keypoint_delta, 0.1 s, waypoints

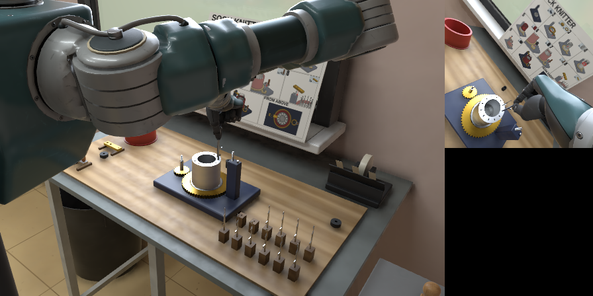R 9 446 894, 6 99 10, 27 -11 96, 0, tips 15 39 124, 17 51 125, 7 45 63, -10 43 56, -22 42 51. Base. Camera 636, 2 48 88, 100 -4 0

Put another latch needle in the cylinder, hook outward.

R501503499499501501499501501t503513495i502488495m500500500r500500500l501499501 B500500500
